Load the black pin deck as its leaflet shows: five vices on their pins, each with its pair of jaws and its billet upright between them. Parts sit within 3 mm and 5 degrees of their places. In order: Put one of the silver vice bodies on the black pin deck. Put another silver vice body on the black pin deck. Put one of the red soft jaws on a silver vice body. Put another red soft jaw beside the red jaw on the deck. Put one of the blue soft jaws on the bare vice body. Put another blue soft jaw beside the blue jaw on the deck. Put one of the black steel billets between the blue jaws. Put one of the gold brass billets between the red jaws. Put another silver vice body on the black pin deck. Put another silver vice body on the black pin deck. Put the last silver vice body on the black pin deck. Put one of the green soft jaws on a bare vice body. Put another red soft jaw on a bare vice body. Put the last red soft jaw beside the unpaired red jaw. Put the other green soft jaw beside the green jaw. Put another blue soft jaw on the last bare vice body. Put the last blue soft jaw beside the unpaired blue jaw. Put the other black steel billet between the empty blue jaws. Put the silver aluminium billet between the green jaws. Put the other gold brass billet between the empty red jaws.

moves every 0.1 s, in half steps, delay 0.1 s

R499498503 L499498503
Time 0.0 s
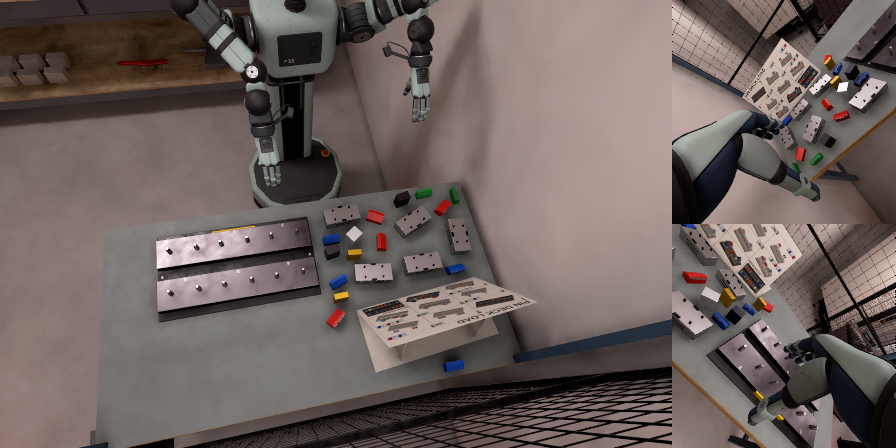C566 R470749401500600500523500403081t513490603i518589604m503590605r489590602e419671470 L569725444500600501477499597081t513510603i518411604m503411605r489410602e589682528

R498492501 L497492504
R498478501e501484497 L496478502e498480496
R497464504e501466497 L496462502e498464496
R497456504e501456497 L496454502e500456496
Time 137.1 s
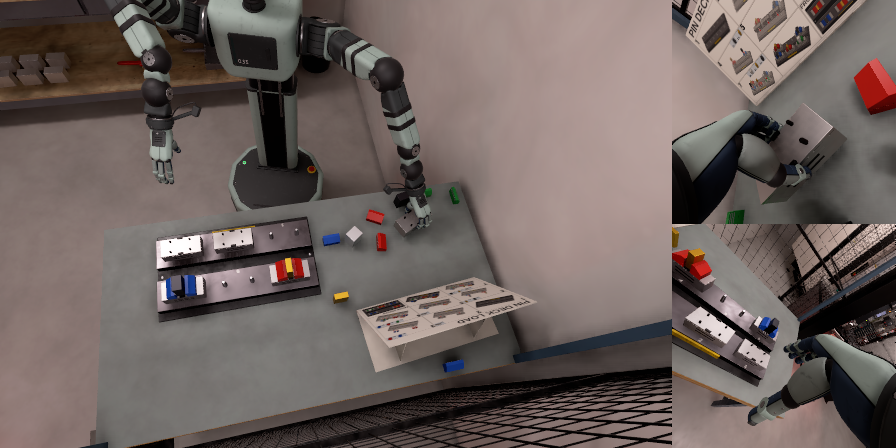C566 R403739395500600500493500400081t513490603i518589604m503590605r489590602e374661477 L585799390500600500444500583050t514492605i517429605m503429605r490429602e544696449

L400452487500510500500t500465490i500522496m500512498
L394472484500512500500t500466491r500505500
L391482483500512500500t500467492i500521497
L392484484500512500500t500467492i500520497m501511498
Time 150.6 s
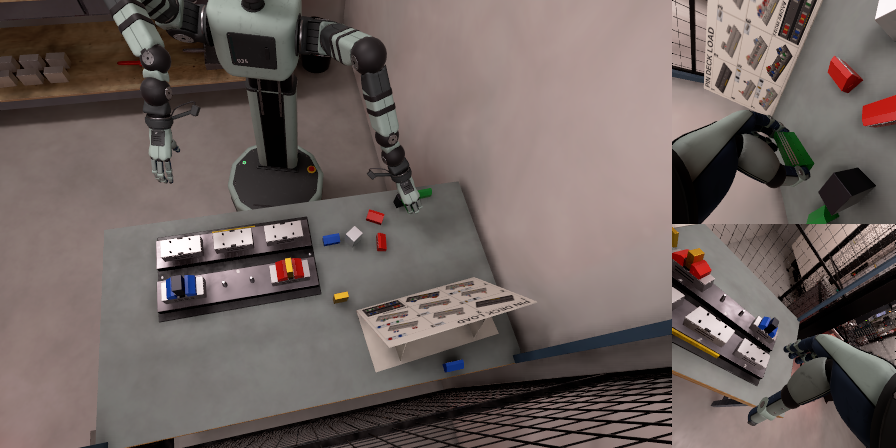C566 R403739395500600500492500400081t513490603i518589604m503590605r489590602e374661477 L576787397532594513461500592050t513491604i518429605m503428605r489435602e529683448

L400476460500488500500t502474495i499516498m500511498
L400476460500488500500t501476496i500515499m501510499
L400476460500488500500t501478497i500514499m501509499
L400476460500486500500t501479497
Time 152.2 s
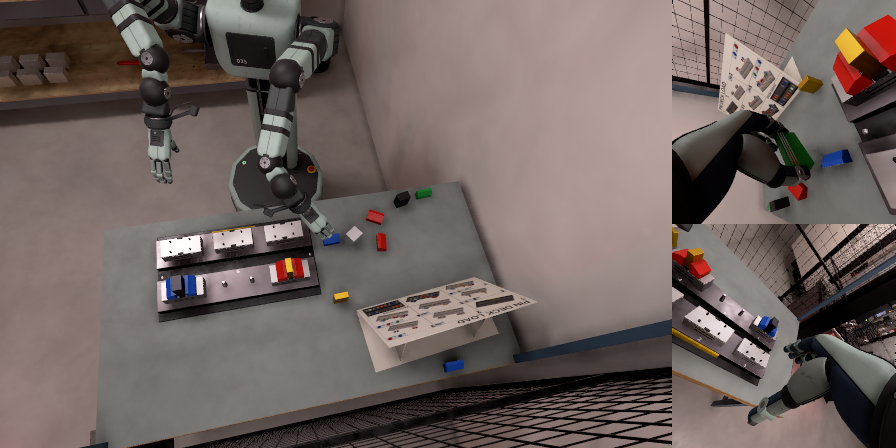C566 R402739395500600500492500400081t513490603i518589604m503590605r489590602e374661477 L504775366527594523435500576050t513491605i518429605m503428605r489435602e480698440

Lm500509499
Lt501477496
hold
Lt501474495i499516498m500510498
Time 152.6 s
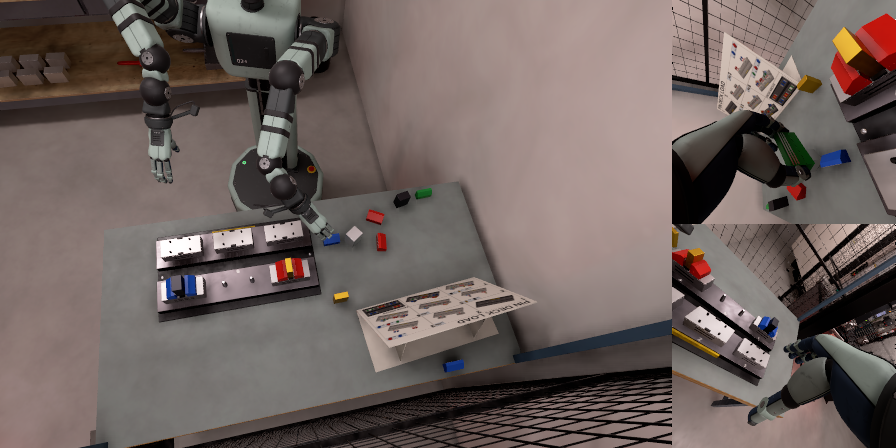C566 R402739395500600500493500400081t513490603i518589604m503590605r489590602e374661477 L504775366527594523435500576050t513491605i518428606m503428606r489435602e480698440

L504498503t501472495i499518498m501511498
L505498502t501471494
hold
Lm500511498
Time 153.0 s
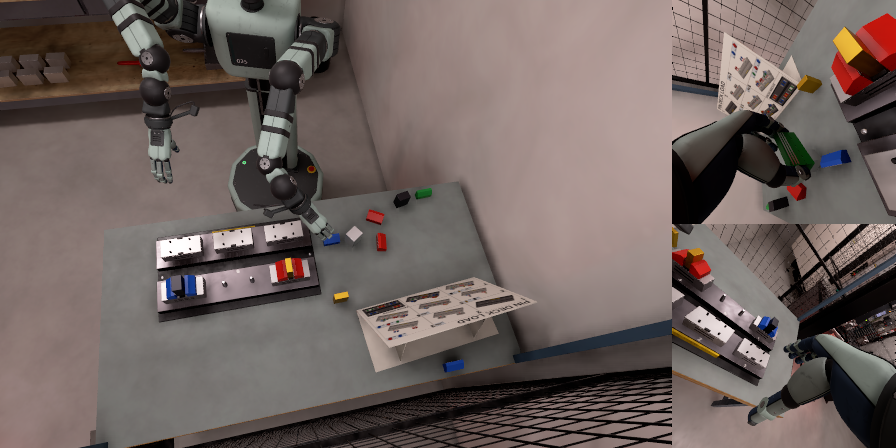C566 R402739395500600500492500400081t513490603i518589604m503590605r489590602e374661477 L505775366527594522435501576050t513491605i518429606m503428605r489435602e480698439

hold
hold
B500500497
B501498487
B502496472
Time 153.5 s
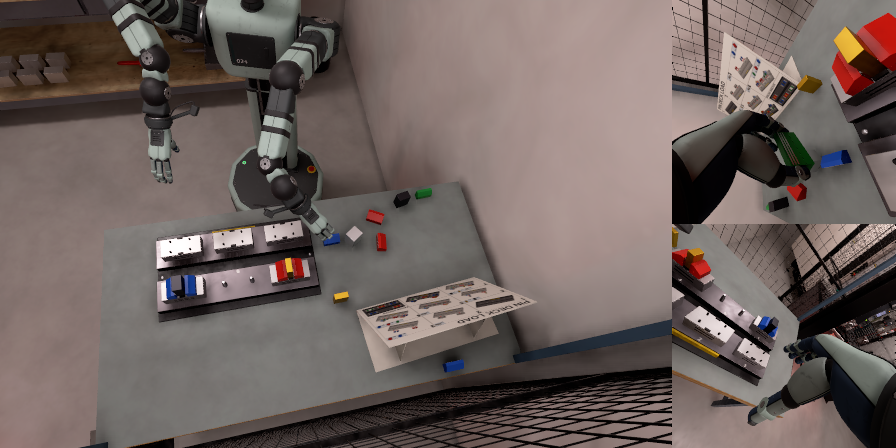C566 R402739395500600500492500400081t513490603i518589604m503590605r489590602e374661477 L504775366527594522435500576050t513491604i517428606m503428605r489435602e480698439

L497498504 B504493458
L495498503500500500500t500472494i500518498 B505492445
B505490435
B505489429
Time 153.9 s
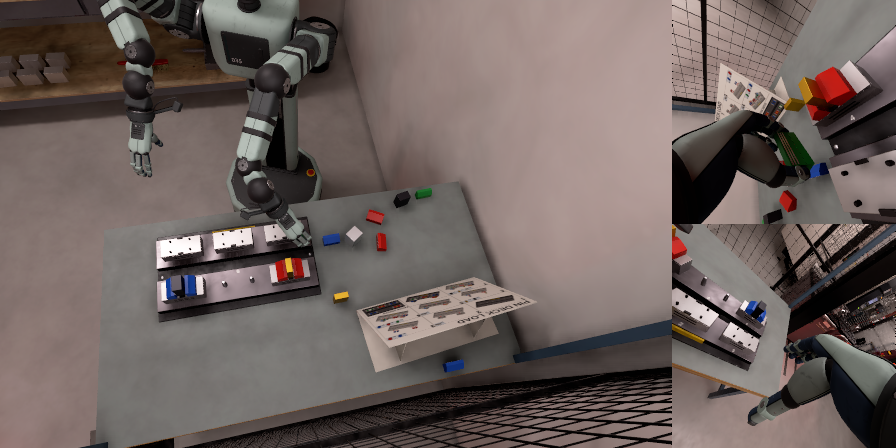C566 R385739401500600500481500402081t513490603i518589604m503590605r489590602e366661485 L484775360529594519444500583050t513491604i518429606m503428605r489435602e467698435

B506488425
B506489425
B505489428
B505490433
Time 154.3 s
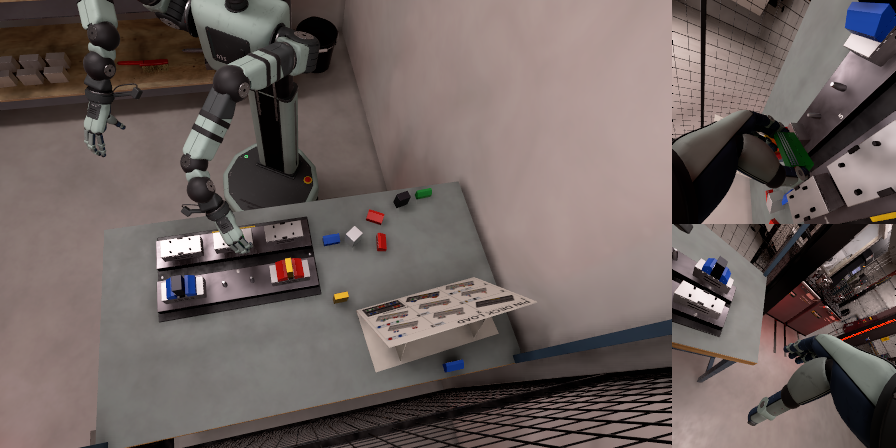C566 R354739416500600500461500408081t513490603i518589604m503590605r489590602e354661503 L442775355532594513463500593050t512491604i518429606m503428605r489435602e443698432

Lt502473495i499517498 B505491443
B504493453
B502495467
B501497482
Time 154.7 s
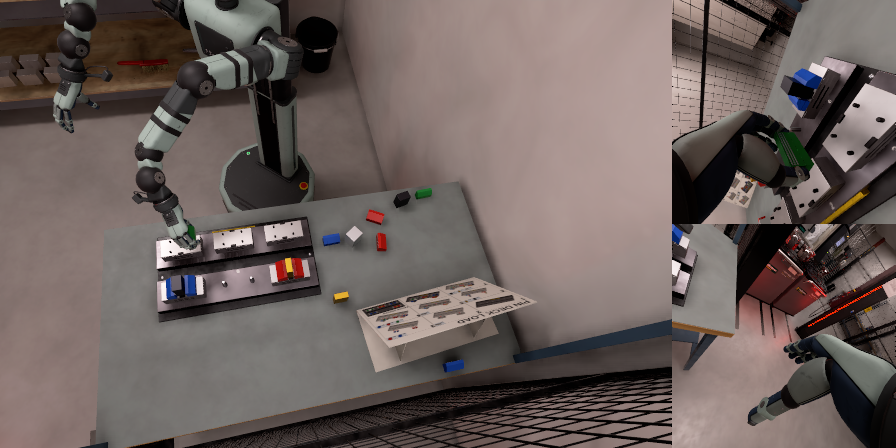C566 R332739433500600500445500416081t513490603i518589604m503590605r489590602e347661518 L408775358534594507479500598050t512491604i518429606m503428605r489435602e422698434

hold
L507498501
hold
hold
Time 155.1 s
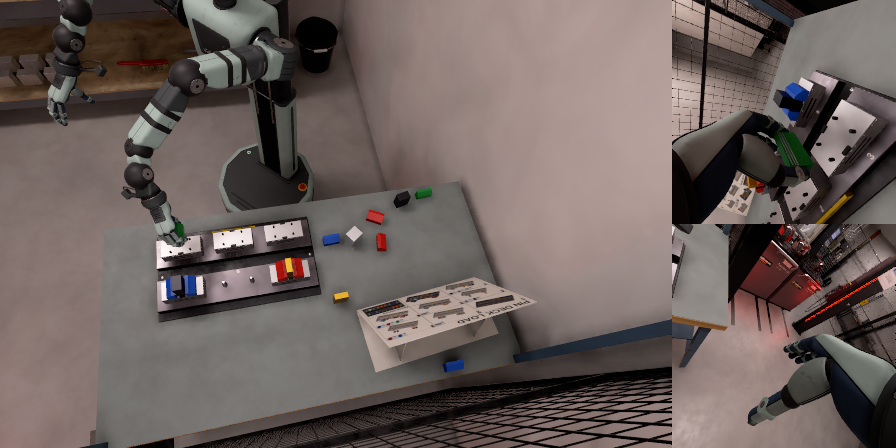C566 R329739436500600500443500418081t513490603i518589604m503590605r489590602e347661521 L403775359534594506482500598050t512491604i518429606m503428605r489435602e419698435

hold
hold
hold
hold
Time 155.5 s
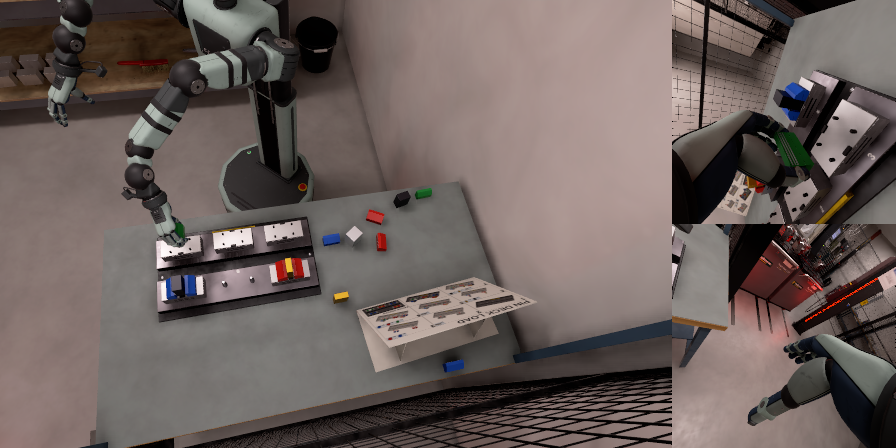C566 R329739436500600500443500418081t513490603i518589604m503590605r489590602e347661521 L403775359534594506482500598050t512491604i518429606m503428605r489435602e419698435

hold
L507494501
L510492502t503473495i500517498
L512508501500498500500
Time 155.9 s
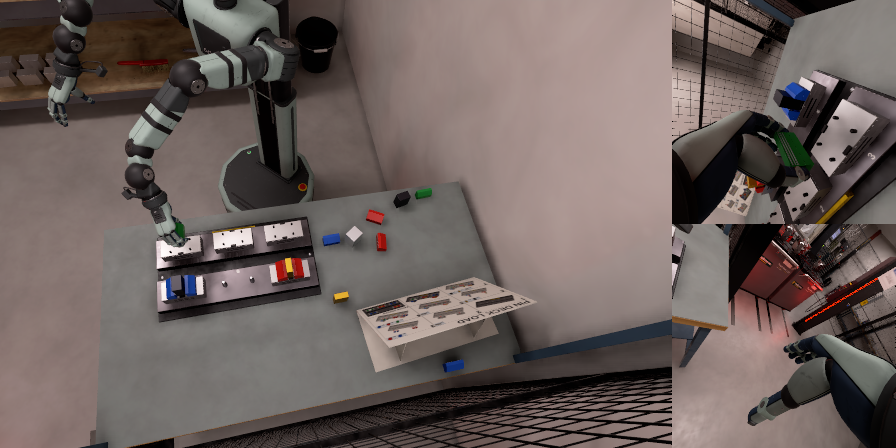C566 R329739436500600500443500418081t513490603i518589604m503590605r489590602e347661521 L403775359534594506482500598050t512491604i518429606m503428605r489435602e419698435

L513530500
L513548500500498500500
L509554500
L504544500
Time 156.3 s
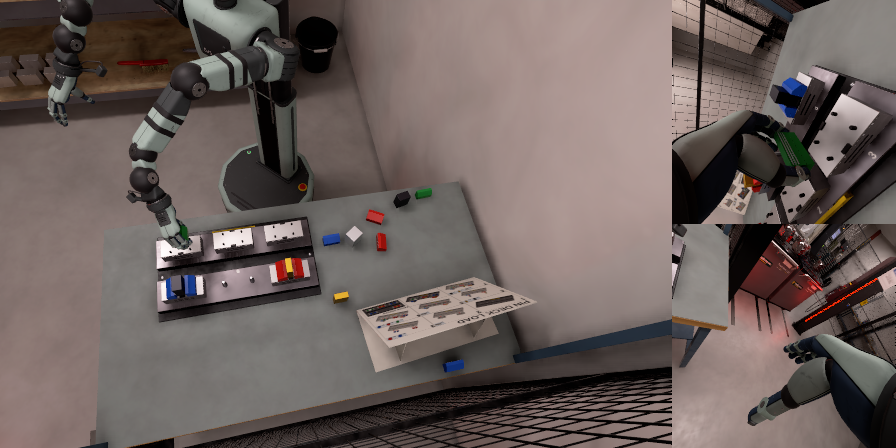C566 R329739436500600500443500418081t513490603i518589604m503590605r489590602e347661521 L405781359534594506481500598050t513491605i518429606m503428605r489435602e419702433

L503526501
L502510504
hold
hold
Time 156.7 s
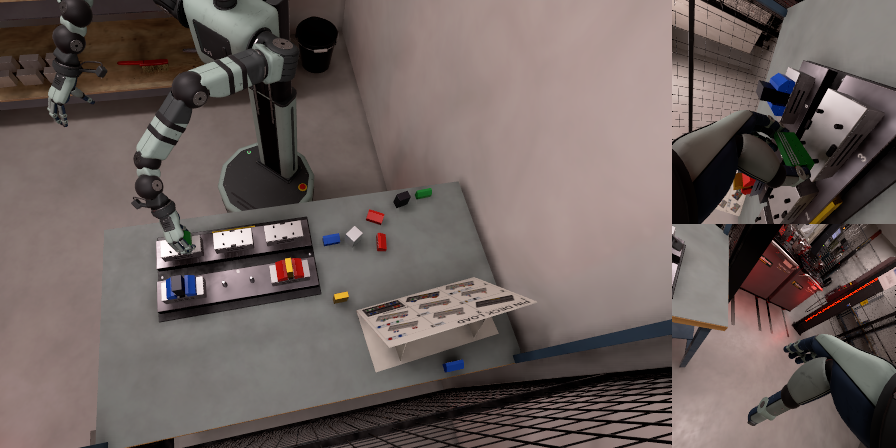C566 R329739436500600500443500418081t513490603i518589604m503590605r489590602e347661521 L405787358534594506481500598050t513491605i518429606m503428605r489435602e419705432

hold
L504502503500502500500
L504508504
L504514504499502498500
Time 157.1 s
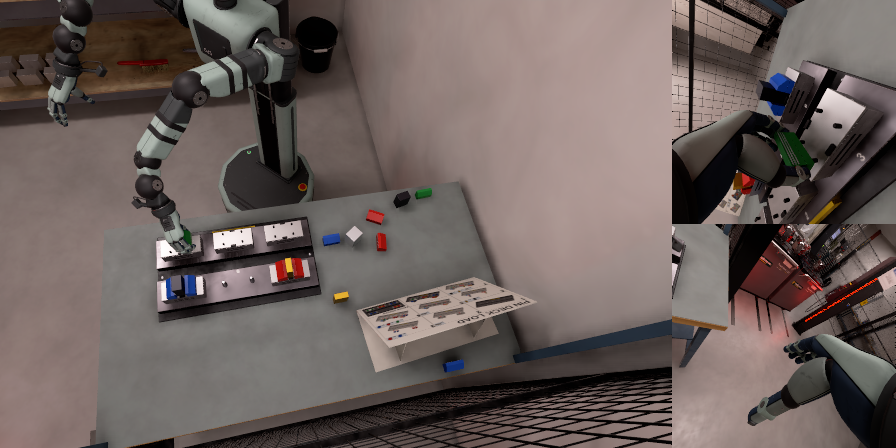C566 R329739436500600500443500418081t513490603i518589604m503590605r489590602e347661521 L405787359534594506481500598050t513491605i518429606m503428605r489435602e419705432

L504516503
L501516502
L502514504
hold
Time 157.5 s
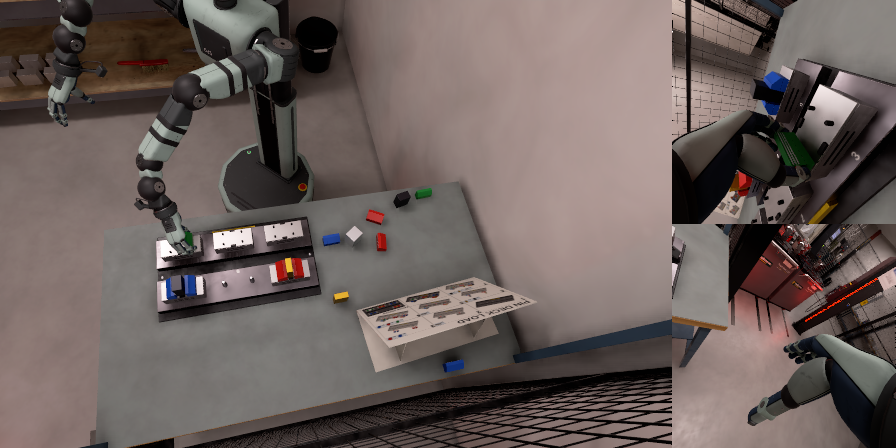C566 R329739436500600500443500418081t513490603i518589604m503590605r489590602e347661521 L405791359535593506482501598050t513491605i518429606m503428605r489435602e418707432

hold
L504502503t501480497i500513499m500508499
L504500503t500493500i500504500m500503500
Lt500501500i500499500m500499500
Lr500499500
Lt500501500i500499500m500499500r500498500
hold
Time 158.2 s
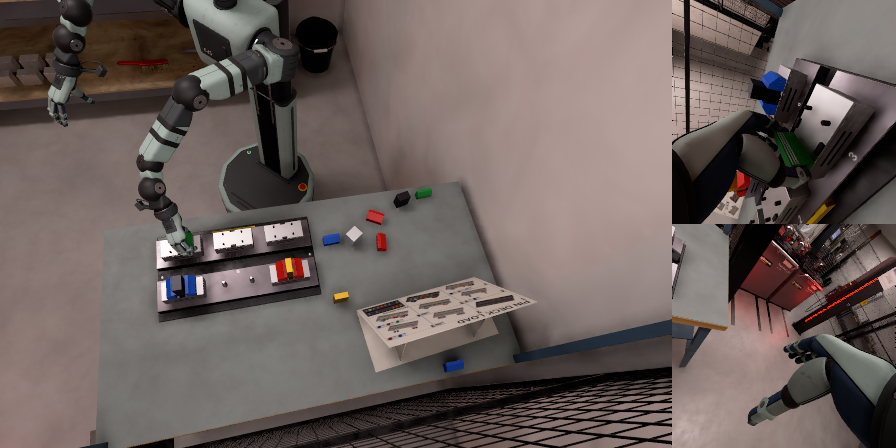C566 R329739436500600500443500418081t513490603i518589604m503590605r489590602e347661521 L405792359535593506482501598054t513493605i518427605m503427605r489435602e418708432

Lt500503500i500497500m500497500r500496500
Lt500507500i500493500m500493500r500491500
Li500492500m500493500r500488500
Lt500504500i500496500m500497500r500491500
Li499500500
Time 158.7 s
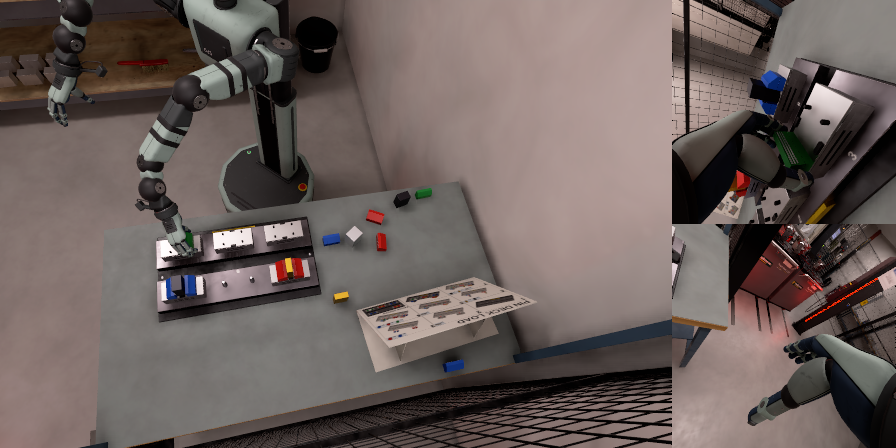C566 R329739436500600500443500418081t513490603i518589604m503590605r489590602e347661521 L406792359535593506482501598066t513499605i518420606m503421606r489426602e418708432

Li499503500m501502500
L503494501t500502500i499500500m501499500r500497500
L503486501i500499500
L505474502
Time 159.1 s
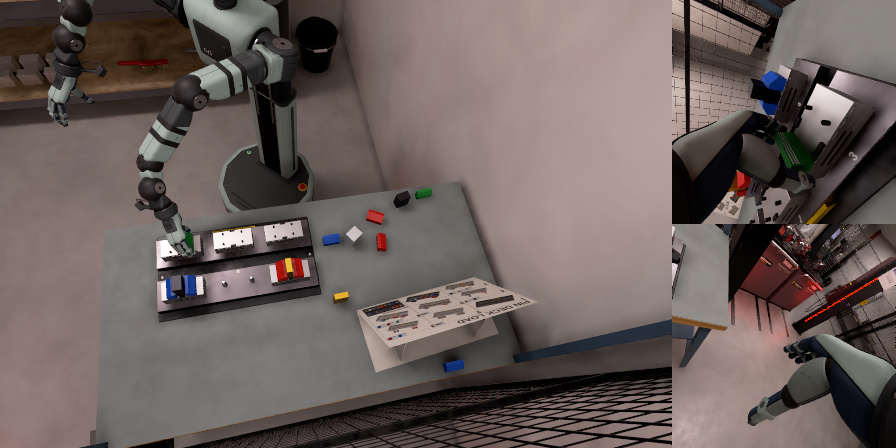C566 R329739436500600500443500418081t513490603i518589604m503590605r489590602e347661521 L405791359535593506482501598068t513501605i517420606m504420606r489420602e418708432

L516462505501498502500
L532454511499494503500
L564466517498486505500
L593486521499480507500
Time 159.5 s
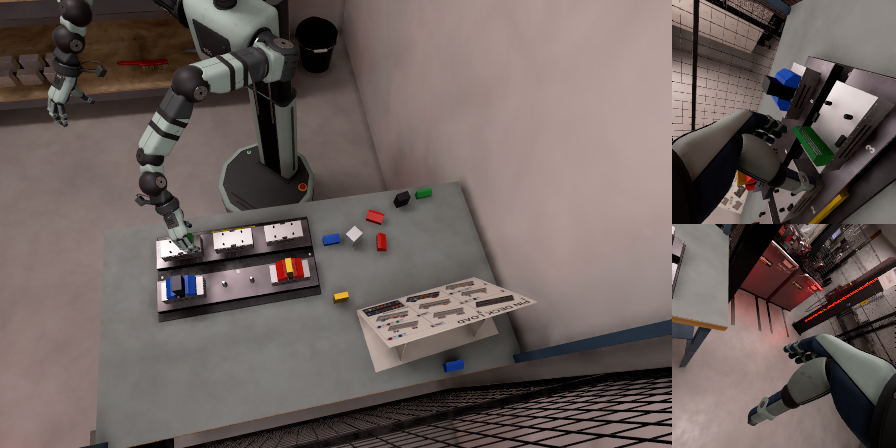C566 R329739436500600500443500418081t513490603i518589604m503590605r489590602e347661521 L410783360534594506479501598070t513502605i517419606m504419606r489419602e420700432

L610498524499478507500
L616504527499478507500
L617506529499476507500
L614506528497476508500
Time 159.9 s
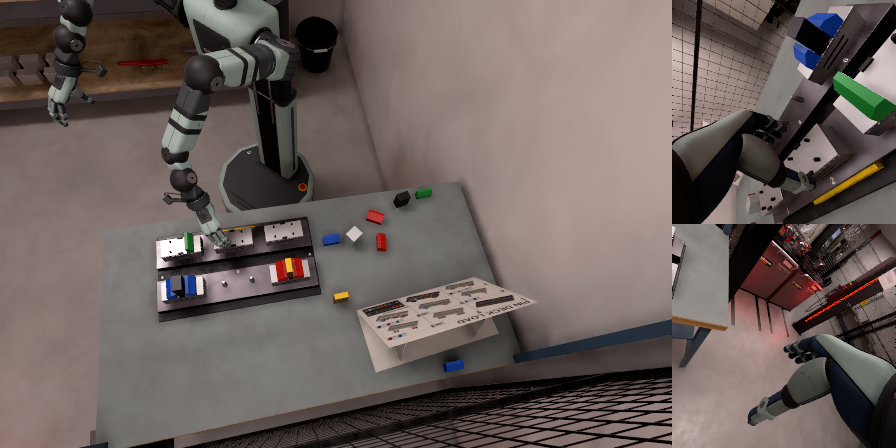C566 R329739436500600500443500418081t513490603i518589604m503590605r489590602e347661521 L432783365527596510464500593070t513502605i517419606m504419606r489419602e431687428

L616506527496476506500
L616506527496476506500
L617506529496476506500
L614506528496476506500
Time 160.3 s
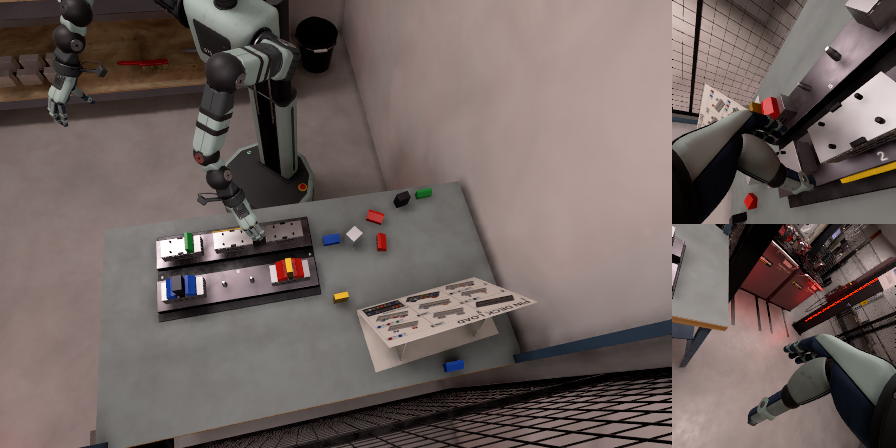C566 R329739436500600500443500418081t513490603i518589604m503590605r489590602e347661521 L456785371520597512448500586070t513502605i517419606m504419606r489419602e445681424

L614504528496476506500
L614504528496478506500
L617506529496476504500
L615506530494476505500
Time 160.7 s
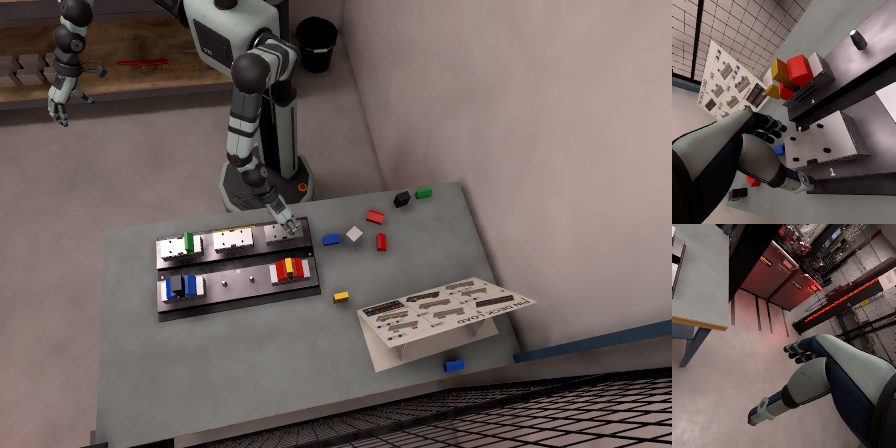C566 R329739436500600500443500418081t513490603i518589604m503590605r489590602e347661521 L480786377513598512435500576070t513502605i517419606m504419606r489419602e461677421

L615506530494476505500
L615506530494476505500
L613504529494478505500
L613504531494478505500
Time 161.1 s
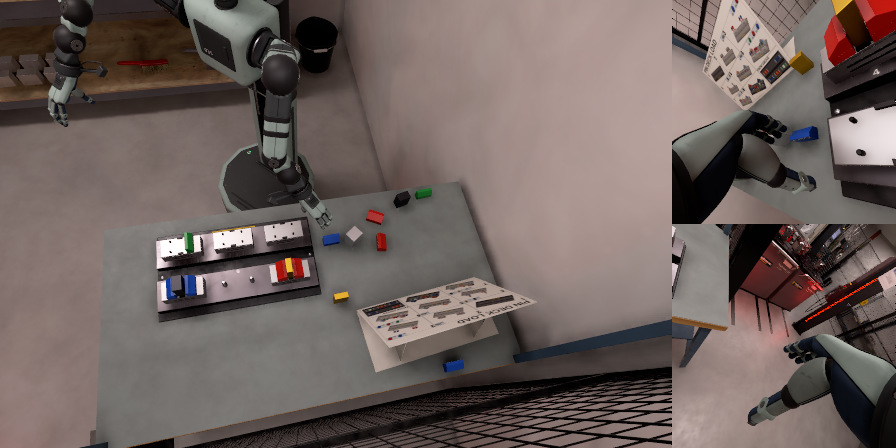C566 R330739436500600500443500418081t513490603i518589604m503590605r489590602e347661521 L504788382507599509422500563070t513502605i517419606m504419606r489419602e478676421

L615504530495476503500
L615506530495476503500
L613506531493476504500
L611508530493476504500
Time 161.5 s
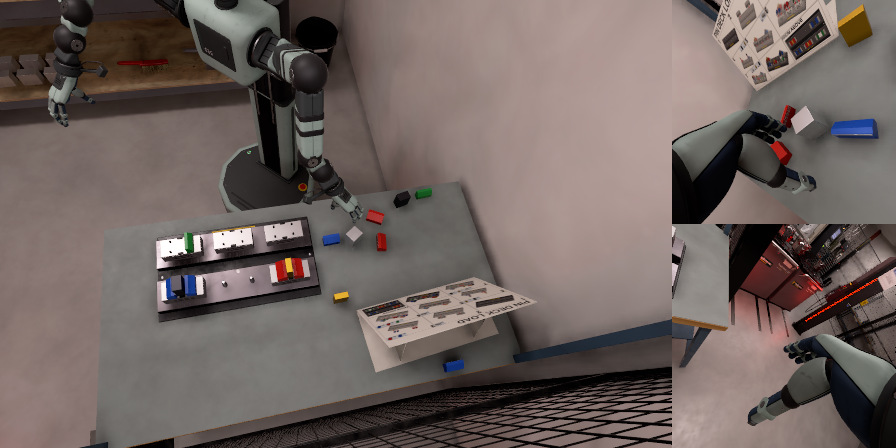C566 R330739436500600500443500418081t513490603i518589604m503590605r489590602e346661521 L529789388503600506413499549070t513502605i518419606m504419606r489419602e494677424

L608518529492478502500
L600530526492480502500e544536498
L578542522494484501500e528546484
L552548514496488500500e522550482
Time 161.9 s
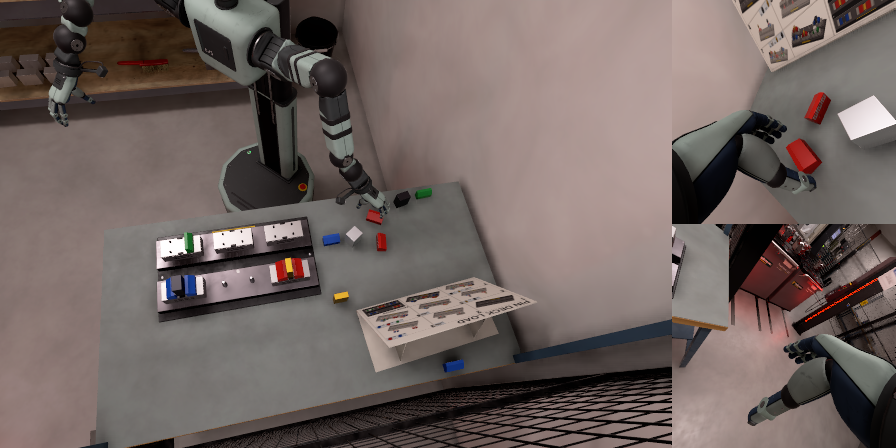C566 R330739436500600500443500418081t513490603i518589604m503590605r489590602e346661521 L550794393500600501406500534070t513502605i517419606m504419606r489419602e506682426

L525542510
L507528505
L500512504500500500500
hold
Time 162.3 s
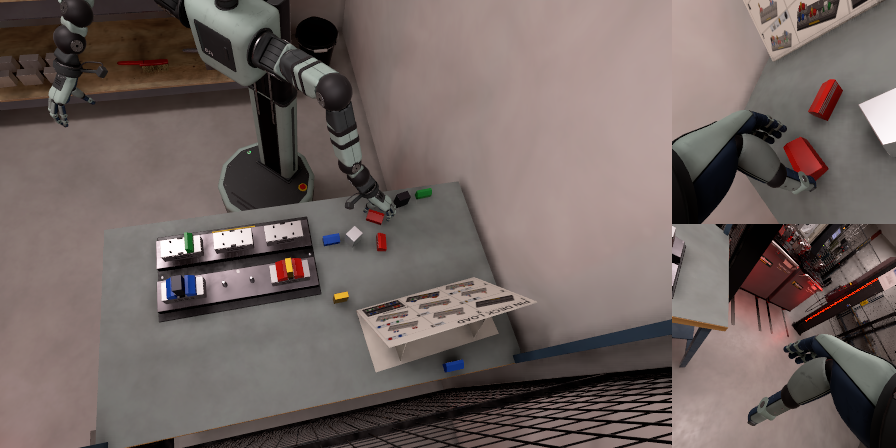C566 R330739436500600500443500418081t513490603i518589604m503590605r489590602e346661521 L555802394500600500405500531070t513502605i518419606m504419606r489419602e510691423

L499498503
hold
hold
hold
L496498502
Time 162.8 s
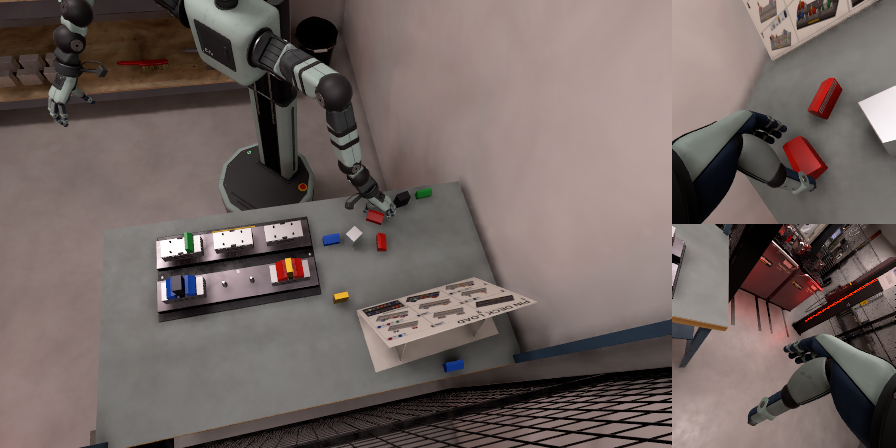C566 R330739436500600500443500418081t513490603i518589604m503590605r489590602e346661521 L555802394500600500405500531070t513502605i518419606m504419606r489419602e510691423

hold
hold
hold
L497504504500498500500
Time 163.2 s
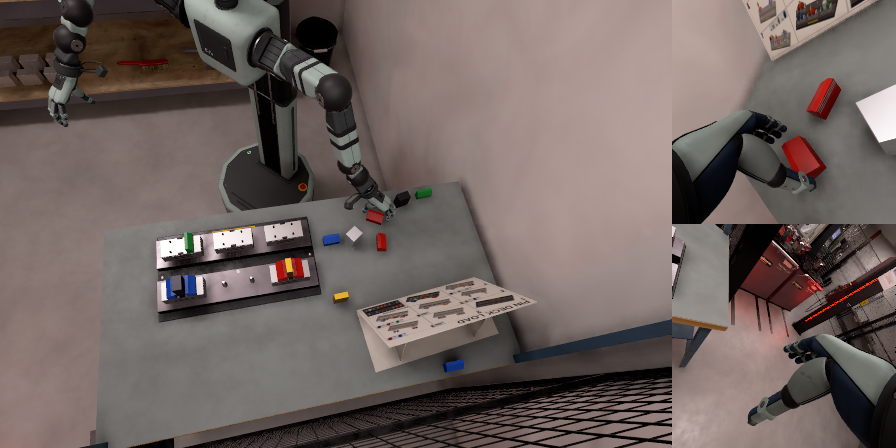C566 R330739436500600500443500418081t513490603i518589604m503590605r489590602e346661521 L555802394500600500405500531070t513502605i518419606m504419606r489419602e510691423

L497512504
L498522505
L499528503t500499500i500501500m500501500r501501500
L499526503t500495500i500504500m500505500r501505500
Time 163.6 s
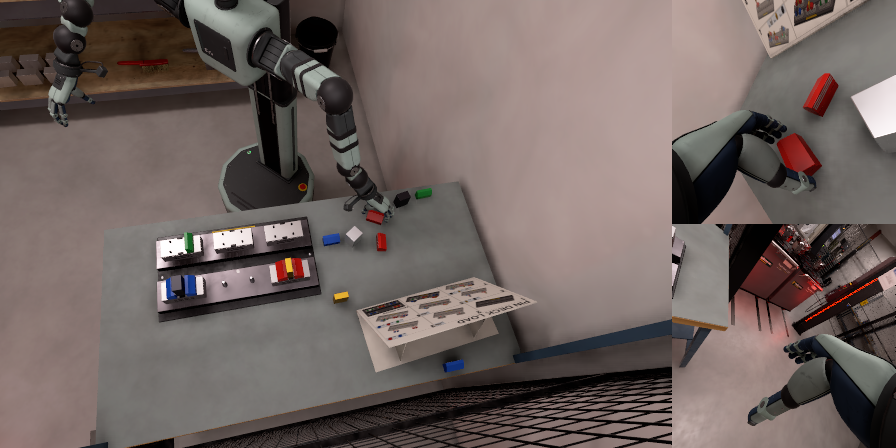C566 R330739436500600500443500418081t513490603i518589604m503590605r489590602e346661521 L555806394500600500405500530070t513502605i517419606m504419606r489419602e511693423

L499516503t500492500i500508500m500508500r500508500
Lt500489500i500510500m500510500r500510500
Lt500496500i500501500m500503500r500505500
Lt500490500i500504500m500502499r500504500
